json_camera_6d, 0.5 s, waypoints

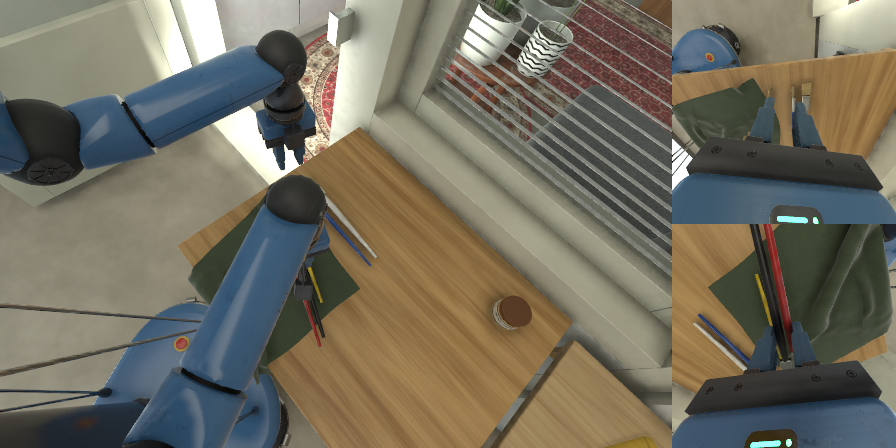R -72 70 630, -10 42 90, -94 26 -22, 25. L -95 -133 691, -7 48 87, 90 -34 26, 28. Base. Camera 679, 9 -43 -90
{"right": {"position": [-0.072, 0.070, 0.630], "rotation": [0.328, 0.868, -0.372, -0.940, 0.260, -0.222], "gripper": 0.025}, "left": {"position": [-0.095, -0.133, 0.691], "rotation": [-0.424, -0.805, 0.415, 0.903, -0.342, 0.258], "gripper": 0.028}, "base": [0.000, 0.000, 0.000]}

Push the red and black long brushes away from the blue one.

{"right": {"position": [0.002, 0.128, 0.599], "rotation": [0.455, 0.824, -0.339, -0.886, 0.379, -0.268], "gripper": 0.021}, "left": {"position": [-0.098, -0.105, 0.688], "rotation": [-0.407, -0.821, 0.401, 0.910, -0.328, 0.252], "gripper": 0.031}, "base": [0.000, 0.000, 0.000]}
